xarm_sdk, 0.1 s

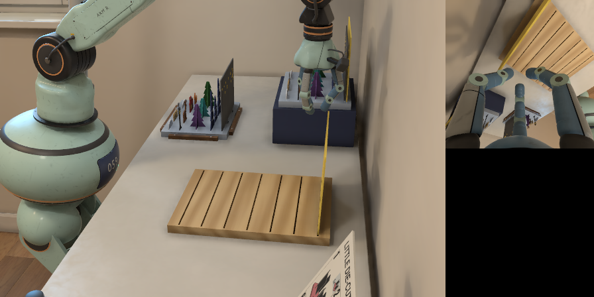R 609 -139 249, 0 1 -100, -99 -11 0, 24, tips 0 -20 147, 17 10 146, -17 10 147. Base. Camera 629 -1349 712, -17 89 -43, 98 17 -3
arm.set_servo_cartesian([609.0, -139.3, 249.4, 179.9, 0.5, -83.8])
arm.set_gripper_position(145)
arm.move_thumb(0.0, -20.2, 146.8)
arm.move_index(17.4, 9.9, 146.5)
arm.move_middle(-17.4, 10.1, 146.7)
base.move(0.0, 0.0, 0.0)

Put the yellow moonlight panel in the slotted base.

arm.set_servo_cartesian([624.6, -166.3, 237.4, 180.0, -0.2, -89.8])
arm.set_gripper_position(142)
arm.move_thumb(0.0, -20.1, 146.8)
arm.move_index(17.6, 9.9, 146.4)
arm.move_middle(-17.5, 10.4, 147.0)
base.move(0.0, -0.1, 0.0)
